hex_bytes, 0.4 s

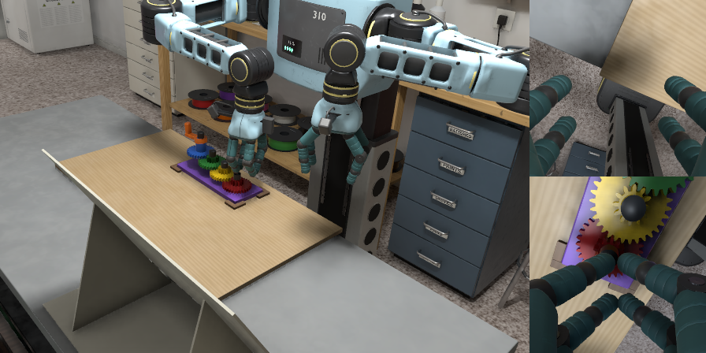R -15 536 996, -1 100 0, 38 1 92, 1, tips 19 -10 129, 19 8 129, -19 7 129, -19 -7 130. L 142 455 860, 0 100 0, -92 0 38, 69, tips 18 43 131, 19 -42 131, -19 -43 131, -19 42 131. Base. Camera 608, 2 49 87, 100 -4 0

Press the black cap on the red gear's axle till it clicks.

80877E81A800800800C7D80178480780089F80B80089C812800764812805803801800800800619800800800800800800800800800800800800800800800
